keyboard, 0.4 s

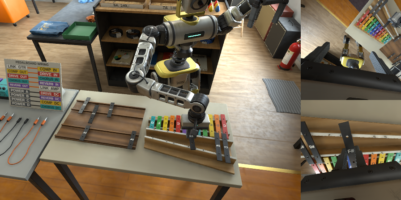R 184 735 516, 0 100 0, -100 0 2, 21. L 437 315 750, 0 100 0, -94 0 -34, 110. Base. Camera 852, 0 70 71, 100 0 0

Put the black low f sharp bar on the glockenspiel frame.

R> d53 f20 s7 e5 x21
